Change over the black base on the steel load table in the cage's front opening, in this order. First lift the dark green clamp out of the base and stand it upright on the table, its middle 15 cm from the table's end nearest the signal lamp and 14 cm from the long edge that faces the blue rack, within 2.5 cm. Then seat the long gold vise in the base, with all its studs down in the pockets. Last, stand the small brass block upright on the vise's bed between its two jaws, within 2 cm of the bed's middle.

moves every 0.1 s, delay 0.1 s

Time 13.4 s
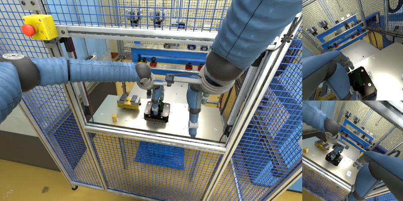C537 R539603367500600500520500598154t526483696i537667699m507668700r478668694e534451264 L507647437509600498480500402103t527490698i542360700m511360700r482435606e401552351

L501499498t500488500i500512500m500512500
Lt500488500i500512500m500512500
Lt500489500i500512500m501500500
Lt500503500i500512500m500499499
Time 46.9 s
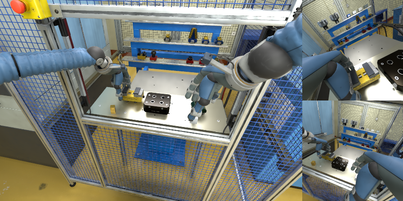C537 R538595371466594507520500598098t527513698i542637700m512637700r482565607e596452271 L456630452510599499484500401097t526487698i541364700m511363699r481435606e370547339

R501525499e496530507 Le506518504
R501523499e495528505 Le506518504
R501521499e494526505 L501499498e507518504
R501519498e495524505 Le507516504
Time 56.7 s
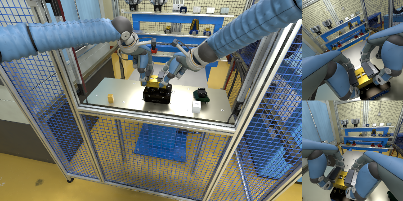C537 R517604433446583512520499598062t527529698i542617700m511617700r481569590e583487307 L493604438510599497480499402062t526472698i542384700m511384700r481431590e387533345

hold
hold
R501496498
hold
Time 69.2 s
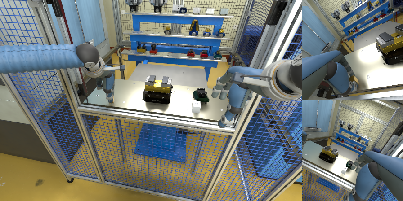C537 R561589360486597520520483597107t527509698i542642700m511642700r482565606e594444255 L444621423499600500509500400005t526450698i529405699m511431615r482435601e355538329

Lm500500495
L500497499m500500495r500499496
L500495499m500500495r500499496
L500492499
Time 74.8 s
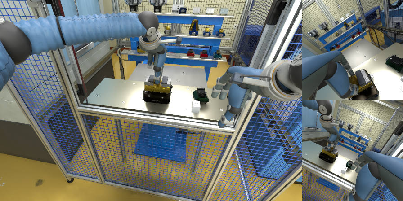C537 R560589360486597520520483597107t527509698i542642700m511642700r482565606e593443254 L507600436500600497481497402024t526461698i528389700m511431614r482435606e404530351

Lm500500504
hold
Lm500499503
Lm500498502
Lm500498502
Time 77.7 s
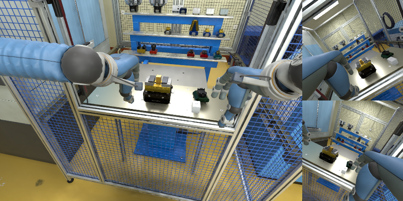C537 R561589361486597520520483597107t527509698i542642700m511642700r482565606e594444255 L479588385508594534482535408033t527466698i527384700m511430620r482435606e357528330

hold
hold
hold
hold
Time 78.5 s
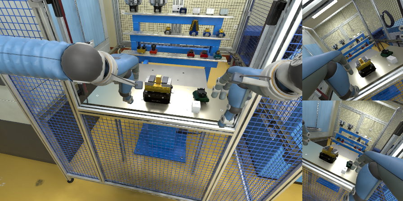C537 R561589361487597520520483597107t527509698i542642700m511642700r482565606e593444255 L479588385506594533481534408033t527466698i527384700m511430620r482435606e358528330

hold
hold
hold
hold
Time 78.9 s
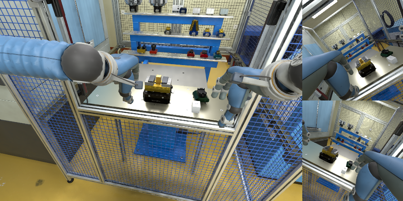C537 R561589361486597520520483597107t527509698i542642700m511642700r482565606e593444255 L479588385506594533481534408033t527466698i527384700m511430620r482435606e358528330

done
